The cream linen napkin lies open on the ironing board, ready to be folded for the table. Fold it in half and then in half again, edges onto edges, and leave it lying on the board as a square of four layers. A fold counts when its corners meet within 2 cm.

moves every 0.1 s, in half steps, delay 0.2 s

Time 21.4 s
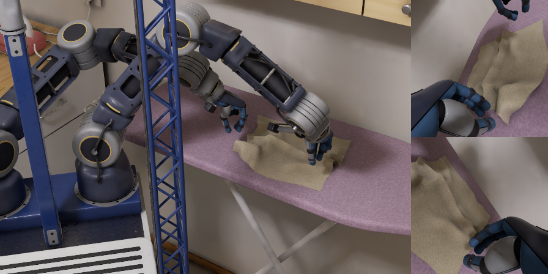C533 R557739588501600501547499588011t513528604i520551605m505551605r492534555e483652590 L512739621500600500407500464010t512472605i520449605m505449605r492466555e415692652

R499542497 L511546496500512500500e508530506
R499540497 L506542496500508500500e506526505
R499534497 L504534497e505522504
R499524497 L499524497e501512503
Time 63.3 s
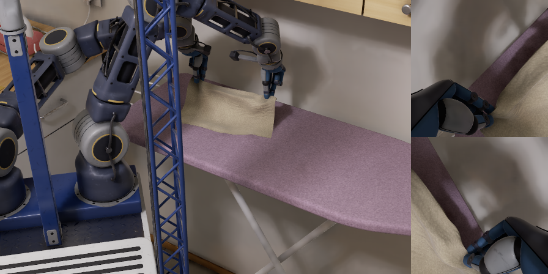C533 R534728655494599486540515590000t513528604i516539604m505537605r491536547e462640612 L486728680493599487454485412000t512467605i522460605m504459606r492464547e396698666

R471464455506508496500 L472462467506508496500
R470464452506508496500 L470462466506508496500
R461458442509510495500 L463458458506510496500e463480504
R452452428511512496500 L453452449509512495500e458478504
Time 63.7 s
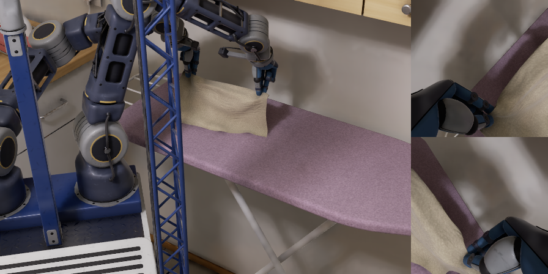C533 R528721646496600491545510589000t513528604i516539604m505537605r491536547e451636605 L480721673496600492449491414000t512467605i522460605m504459606r492464547e389693667

R451456430511510496500 L455458450510510494500e456478504
R460468439509508495500m499492495 L463468458509510495500e463482502
R472482456506506496500 L473480469505508498500
R482490472503504499500 L483490481503504499500
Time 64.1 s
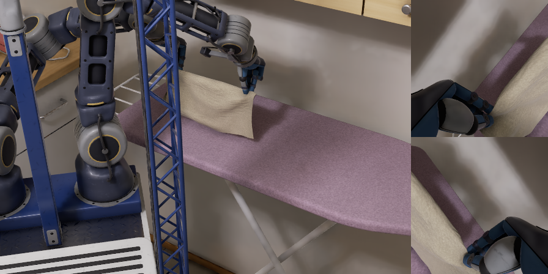C533 R518712633499600499552501585000t513528604i516539604m505537605r491536547e435633598 L471712664499600499442498418000t512467605i522460605m504459606r492464547e381689667

R492496485 L492496489
R498498495500502500500
R501498498
hold
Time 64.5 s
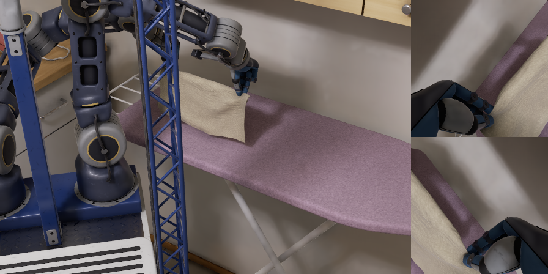C533 R516711629500600500554500584000t514528604i516539604m505537605r491536547e431633596 L469711661500600500441500419000t512467605i522460605m504459606r492464547e379688667

hold
hold
hold
hold
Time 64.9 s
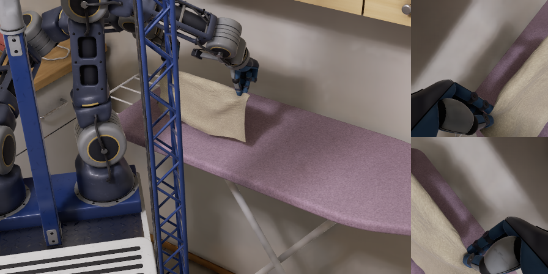C533 R516711629500600500554500584000t514528604i516539604m505537605r491536547e431633596 L469711661500600500441499419000t512467605i522460605m504459606r492464547e379688667

hold
hold
hold
hold
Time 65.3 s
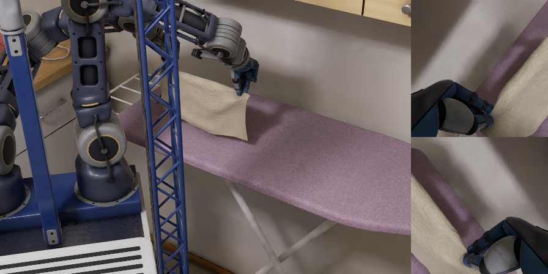C533 R516711629500600500554500584000t514528604i516539604m505537605r491536547e431633596 L469711661500600500441499419000t512467605i522460605m504459606r492464547e379688667

hold
hold
hold
hold
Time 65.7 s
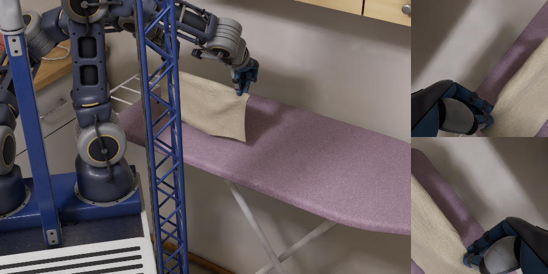C533 R516711629500600500554500584000t514528604i516539604m505537605r491536547e431633596 L469711661500600500441499419000t512467605i522460605m504459606r492464547e379688667

hold
hold
hold
hold
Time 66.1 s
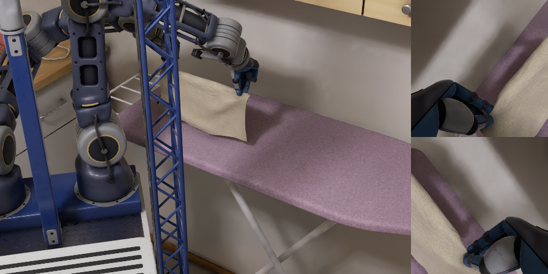C533 R516711629500600500554500584000t514528604i516539604m505537605r491536547e431633596 L469711661500600500441499419000t512467605i522460605m504459606r492464547e379688667

hold
hold
hold
hold
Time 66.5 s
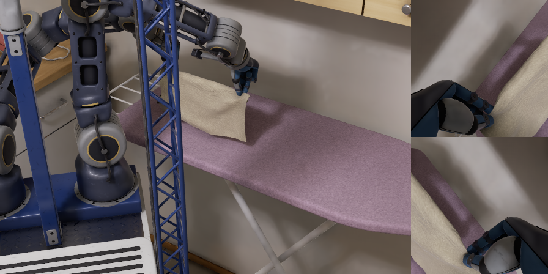C533 R516711629500600500554500584000t514528604i516539604m505537605r491536547e431633596 L469711661500600500441499419000t512467605i522460605m504459606r492464547e379688667

hold
hold
R501516498497500501500 L501516498497500501500
R501534503494500504500 L504532502496500505500
R506542510493500506500 L507542508493500506500e509526509
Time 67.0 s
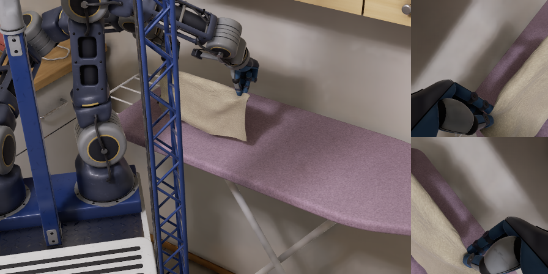C533 R516711629500600500554500584000t514528604i516539604m505537605r491536547e431633597 L469711661500600499441499419000t512467605i522460605m504459606r492464547e379689668

R512540517493500506500 L512540517493500506500e514530509
R522538528491498505500 L520538527493500506500e517530506
R528534538491498505500 L528534540493500506500
R534532545494500504500 L533532547493500506500
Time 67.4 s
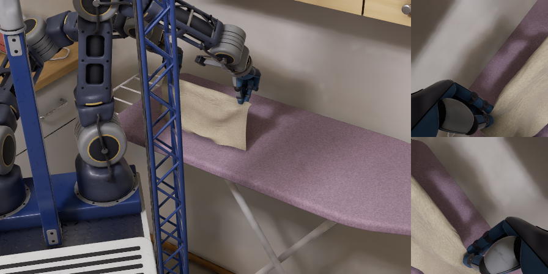C533 R518721632496600494554507584000t514528604i516539604m505537605r491536547e440633600 L471720664495600494441493420000t512467605i522460605m504459606r492464547e382694669

R536530550494500504500 L536530550493500506500
R537532553491500505500 L537532553493500506500
R537534553491500505500 L537536553494500504500e539528497
R538538551494500504500 L536538550494500504500e540532495
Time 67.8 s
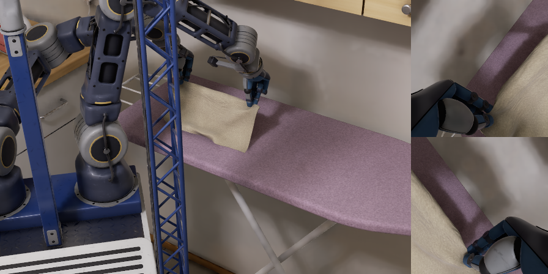C533 R526729644492599487553515583000t514528604i516539604m505537605r491536547e453637606 L480729676490599487442484420000t512467605i522460605m504459606r492464547e388699669

R535540548494500504500t501519493 L532540549493500506500e542530491
R530542543493500506500 L529540545493500506500e541526488
R528540540491500505500 L528542540496500505500e541524488
R524538534492500503500 L524538534496500505500
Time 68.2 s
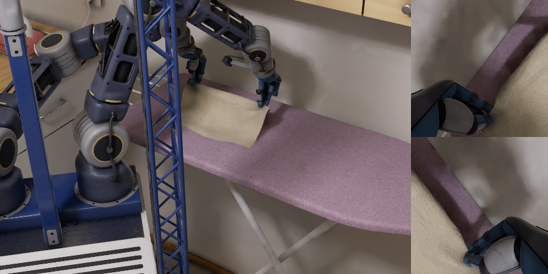C533 R533737654489598482553521582000t514529604i516539604m505537605r491536547e465643615 L486737686487598482442478421000t512467605i522460605m504459606r492464547e398705667

R520534527494500504500 L519534529493500506500
R517530521494500504500 L516530523493500506500
R512524517494500504500 L512522517494500504500
R507512508495500502500 L505512509496500503500
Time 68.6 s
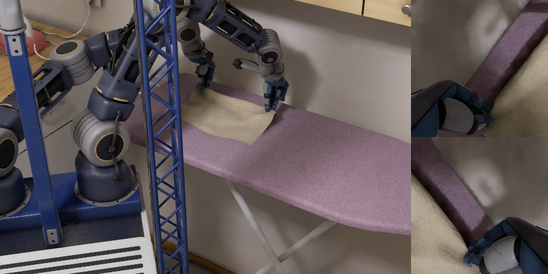C533 R538745661485596477552528581000t514529604i516540604m505537605r491536547e473648624 L491745693483596477443472423000t512467605i522460605m504459606r492464547e406709663

hold
hold
hold
hold
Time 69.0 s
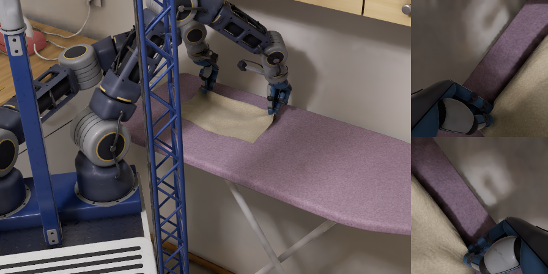C533 R539748663484595474551531580000t514529604i516540605m505537605r491536547e474650626 L492748695481595475444469423000t512467605i522460605m504459606r492464547e409710662

R499504502512500493500 L502504501511500492500
R498510504524500487500t501518493 L504510500523500484500t503479491
R497508501525500485500t500512496i501494498m499498497r501499502 L503508499524500483500t502486494i496504498m501504496r500501502e455514525
R498504499522500486500t499506499i502501500m501506500r501499504 L501504498520502485500t501494498i497499500m501499498r500501504
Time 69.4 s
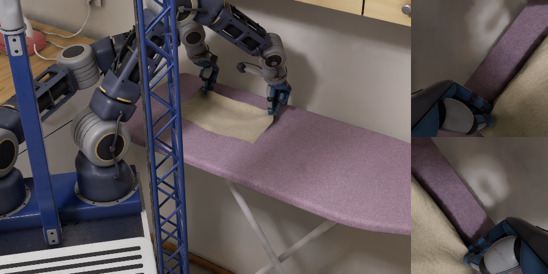C533 R539749664488598482553522582000t514529604i516540605m505537605r491536547e475649622 L493749695487598483443478421000t512467605i522460605m504459606r492464547e405710664

R498500499517500488500t499490500i503519501m500518500r500500506 L498500499515502487500t501513500i498484501m501483500r500502508
R499498497513500491500t498488500i501521500m500523500r500500506 L497498496514500489500t501518500i500481500m500481499
R499496497512500493500t498487500i501519499r500499504 L497496496511500490500t500519500i500482500m500482499
R498492495512500494500t499494500i500509499m500508500r500499503 L500490496511500492500t500509500i499491500m500493500
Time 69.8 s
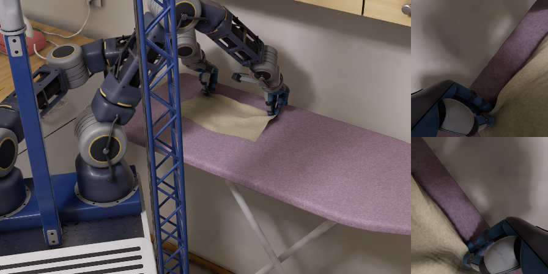C533 R540750665497600495554506584018t513523604i519553606m506553605r491535553e477648613 L493750696496600495441494420016t513475605i520447606m505445605r492466554e398712668

R497478496507500494500i500502500 L499478497t500502500
R497464496t500507500i500496500m500495500 L498464495t500492500i500506499m500504500
R491450487 L491450487m500505500e492478498
R482444474t500505500i500495500m500495500 L482444474i500506500m500505500e484476501
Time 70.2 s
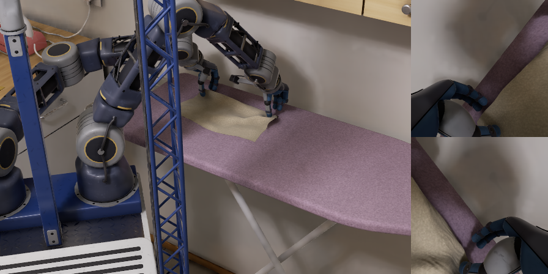C533 R540746664501600500554500584030t512518604i520560605m506560605r492534555e475647608 L494746696500600500441500420030t513482605i520440606m505439605r492466555e396709668

R464456450t500504500i500496500m500495500 L464454450t500496500i500504500m500505500e468472507
R452472428i500496500m500495500 L452472428t500497500i500504500m500505500e455478512
R449490425t500499500i501500500m499500500 L448490424t500499500i500501500m500501500e456490512
R454500434t501504499i500497499m500498499r500500499 L454500434t500493498i499504499m500503499r500500499
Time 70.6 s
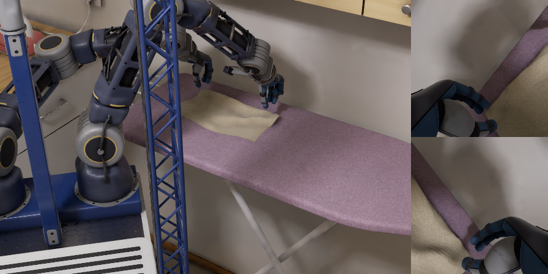C533 R533737655501600500554500584017t512525604i520555605m506554605r492534555e464640603 L487737686500600500441500420016t513475604i520446605m505445605r492466555e389704670

R471502459t500502500i500498500m500499500r500499500 L472504460t500496499i500502499r500500501
R490500484t501506499i499497500m500496499r500500499 L490500484t501490497i499505499m500505498r500500499
Rt501512497i499495499m500494498r500500498 Lt501486495i499507498m500507497r500500497
Rt500498500i500501500m500501500r500500501 Lt500501500i500499500m500500501r499500500
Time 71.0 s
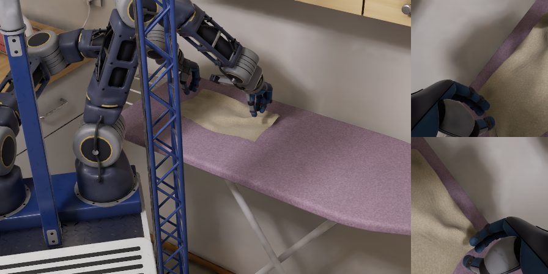C533 R527737646501600500554500584010t513529604i519552605m505551604r492534555e458638599 L481738677500600500441500420004t513467602i519451604m505449604r492466555e384703671

R500502500t499496501i501501500r500500501 L503500499t499509503i501495501m500497502r500500502
R501520516i501502501m500503502 L514520509i501495502
R502540532m500501501 L522540519
R504548533 L522550519
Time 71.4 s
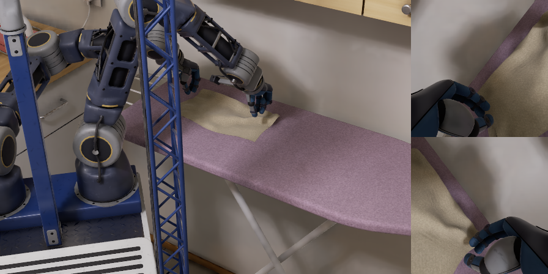C533 R527739647501600500554500584012t513528604i520552605m505552605r492534555e460638599 L482739678500600500441500420010t513471604i520448605m505448605r492466555e385704671

R505546522 L518548513e513530502
R504538511 L510538507e510530502
R500528504 L503526504
R501512503 L500514504
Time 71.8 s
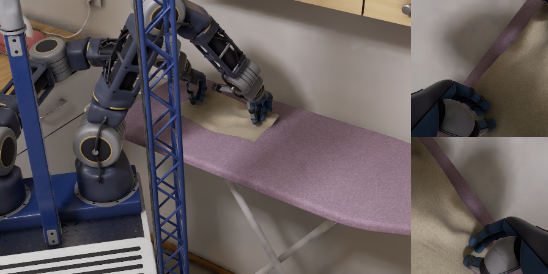C533 R528750653501600500554500584013t512527604i520552605m505552605r491534555e471643599 L486749681500600500441500420013t513473604i520448606m505448605r492466556e388710671

R500504504500502500500 L503504508500502500500
R501504512 L504504515500504500500
R501504516502504501500t501501500 L503504521
R502504519502504501500t502503500i500502500 L504504524502504501500
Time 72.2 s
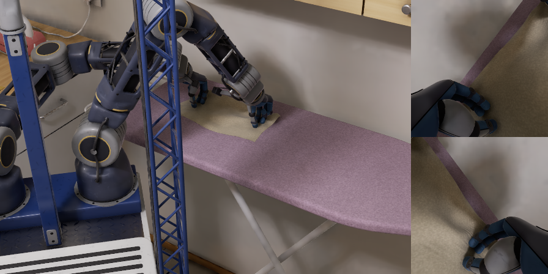C533 R528751655501600500555500583015t510523605i520551605m505552605r491534555e473644598 L487751684500600500439500421015t513476605i520448605m505448605r492466556e388711671

R502504519502506501500t504505500 L505504527502506501500t499497499
R502504519t505508500m500501501 L505504527t499496499
R500504518502504501500t507511499 L504504524501504498500i500499500
R501504516t509514498m500502500 L503504517
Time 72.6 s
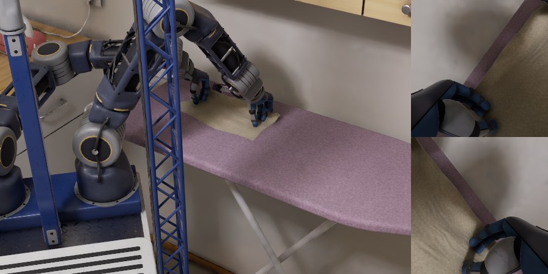C533 R529751657501600500558500581022t507518605i520552605m505552605r491534555e473644600 L488751688500600500437500422013t514475605i520449605m505448605r492466556e389711671

R501502512502502501500t510515498 L501502512500502500500t498497499i500498500m500499501
R501490507t511516497 L500490504t498497499e503500499
R502474501t510515497 L497472496e503494499
R500452491503498499500t503504499m500499500 L494452488t500500501
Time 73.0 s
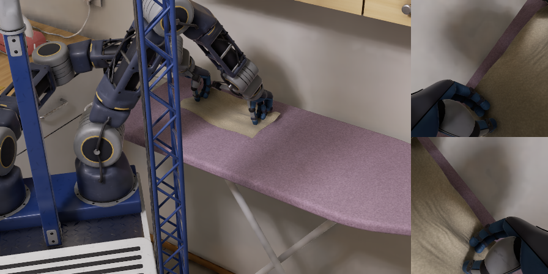C533 R528750660500600499559501580012t514528604i520553605m505553605r491534555e472644603 L488750691500600500436500424012t512473604i520448605m505448605r492466556e389712671

R493440483t497495501 L489442481502498501500
R489452477500496500500t495493501 L484454477502494501500t501502501i500501500
R487470472500494500500t496494501 L479470474500494500500
R483484465500492500500 L474484470500494500500
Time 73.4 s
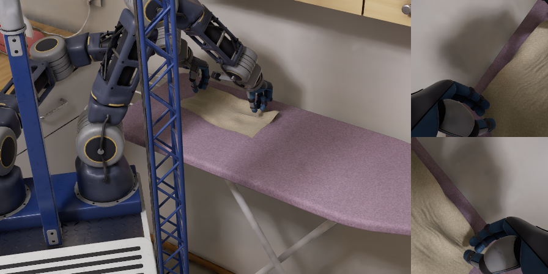C533 R527740657500600500558500581010t515530604i520553605m505552605r491534555e462639605 L486740688500600500437500422013t512473605i520447605m505447606r492466556e388706671

R483488465500492500500 L472488471500492500500e480494504
R489494477 L483494481
hold
L499498497
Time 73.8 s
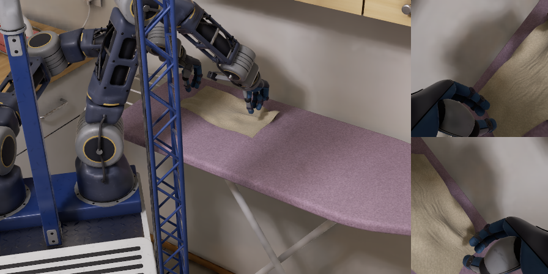C533 R524738651500600500554500584013t513527604i520553605m505552605r491534555e458638602 L482738683500600500440500420013t513474605i520448605m505447606r492466556e384704671

L499498497
R497502496 L499502497
R492520489 L495520497
R487538485 L487538498
R486546487 L489546499
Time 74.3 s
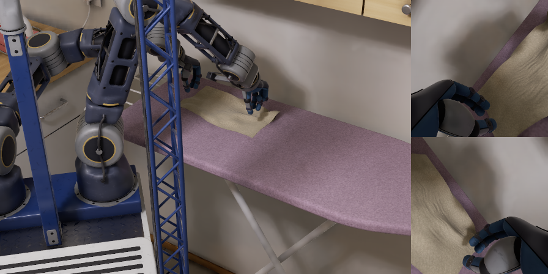C533 R524739651500600500554500584013t513527604i520553605m505552605r491534555e458638602 L481739683500600500440500420013t513474605i520448605m505447606r492466556e384705672

R488544492 L494544499e492530507
R494536495 L496536498
R497528496 L496526498
R500514500 L499512497
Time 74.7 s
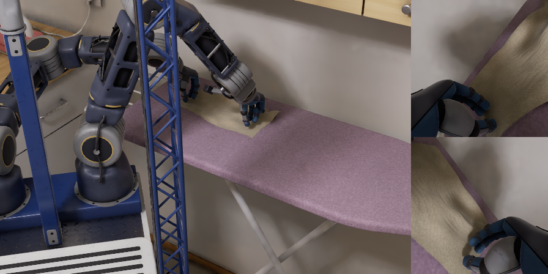C533 R522749649500600500554500584013t513527604i520553605m505552605r491534555e465640600 L480749683500600500440500420013t513474605i520448605m505447606r492466556e382710673

R499504502 L499504497
R501504507t500501500
R500504513t501507499i500499500m500498500r500500499
R500504518t502513496i499496499m500496498r500500497
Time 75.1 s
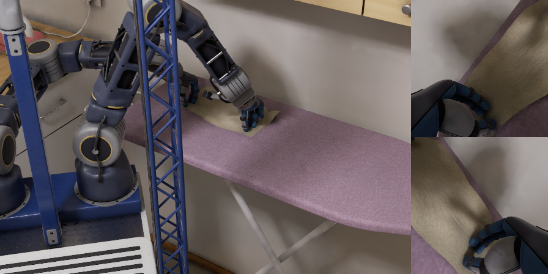C533 R522751649500600500554500584014t512526604i520552605m505552605r491534555e467641600 L480751683500600500440500420013t513474605i520448605m505447605r492466556e382711673

R500504522t503518495i499495499m500494498 Lm500501499
R502504528t504515496m500496499 Lt500500499
R502502528t503507498i500499500m500499500r500500498
R500500518t501500501i501503501r500500498
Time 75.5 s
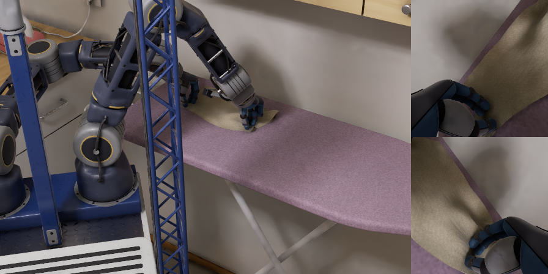C533 R522751653500600499554500584000t512534602i519547603m505547603r492534553e468642601 L480751683500600500440500420013t513474605i520448605m505448605r492466556e382711673

Rt501497502i501504502m500502502r500500498 Lm500500501
Rt501497502i501504502m500503502r500501498 Lt500496500i500502500m500501500r500500499
Rt501497502 Lt501490497i499505498m500504498r500500498
Rt501496501m500502501r500501500 Lt502483494i499508497m500507496r500500497
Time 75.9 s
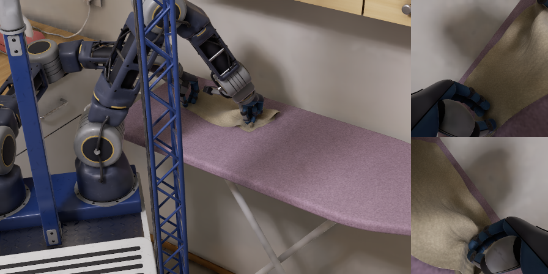C533 R522751656500600500554500584000t512536602i519546603m505546603r492534550e469642602 L480751683500600500441500420013t513474604i520448605m505448605r492466556e382711673

Rt501496501r500500502 Lt501487496i499506498m500506498
Lt500496499i500503500m500502500r500500498
Rr500499503 Lt500502501i500501500m500499501r500500498
Lt499512504i501494502m500494503r500500503
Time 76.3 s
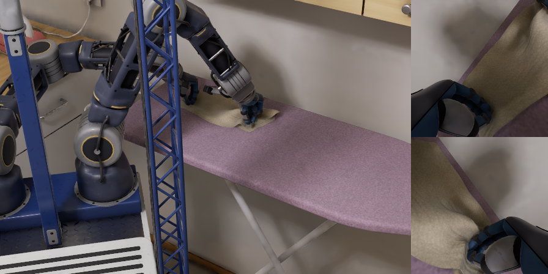C533 R522751656500600500554500584000t512535602i519546604m505546604r492535551e469642602 L480751683500600500441500420000t514461600i519454603m505454602r492466553e382711673

Rt501496502 Li501492502
R501494498t501495502i501504502m500503502r500500501 Li501491502m500495502
R501482498t501493502i501505502m500504502r500500502 Lt500507502m500496502
R499468493t500493501i500505501m500505501 L500502500t500507501i501494501m500496501
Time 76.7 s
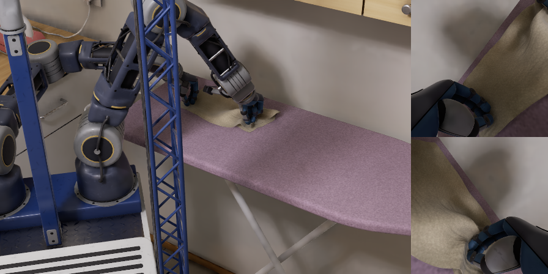C533 R522751656500600500554500584000t512535603i519546604m505547604r492534553e468642602 L480751683500600500440500420005t513469603i520451604m505451604r492466555e382711673

R493458486i500503500r500500502 Lt500508501i501494501m500495501
R491466478t500497500
R489484472m500501500 Lt500507502i500496502
R486498464
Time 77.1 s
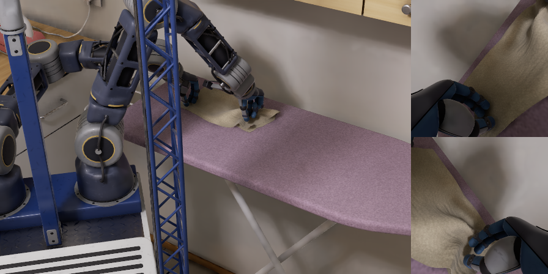C533 R521744654500600500554500584012t512527604i520552605m505552605r492534555e461639603 L480751683500600500440500420012t513472604i520447605m505448605r492466555e382711673

R485504457
R488504465 Li501497501m501498501
R493502483 Lt499504501m501499501
R498500495
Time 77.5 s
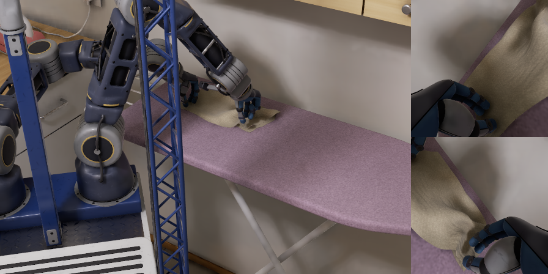C533 R519744647500600500554500584014t512526604i520552605m505552605r492534556e458637600 L480750683500600500440500420015t513474605i520447606m505446605r492466555e382711673

Lm500500501
hold
Li500498500
R502502501503500499500 Lt499504500m499500500
R509512509506500496500 Lm500501500
R515520514509500495500e537516487 L497504496t499503500m500501500
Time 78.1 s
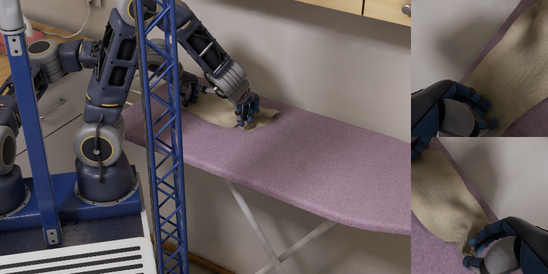C533 R518745646500600500554500584014t512526604i520552605m505552605r491534556e458637600 L480750683500600500441500420015t513474605i520446606m506447606r492466555e382711673

R514522513509500495500e537516487 Li500500499
R507520508506500496500e529512494
R503516504 Lt499502500i500501500
R501512498
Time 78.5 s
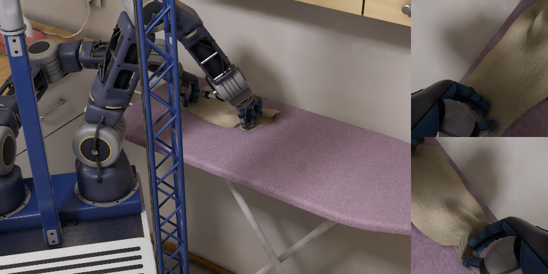C533 R521749649503600506554493584014t512526604i520552605m505552605r491534556e465641598 L480750683500600500440500420016t513475605i520446605m505447606r492466555e382711673

R501506494 Lt499501500
R504506491 Li500501500
R509506486
R511506481 Lt500500501i500501500m499501500
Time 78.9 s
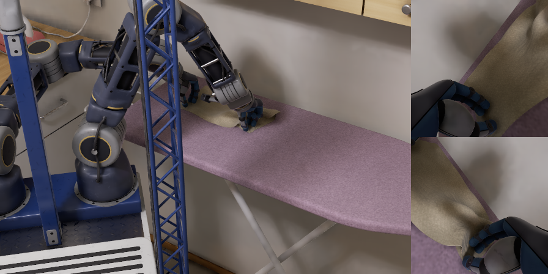C533 R521751649504600506554493584013t513526604i520552605m505552605r491534556e467641598 L480751683500600500440501420016t512475604i520447606m505447606r492466555e382711673

R513506477t496498501
R514504476t494497501 Lt500499501i500501500
R512504479t493495502e505502503
R510502485t493493502e501500507
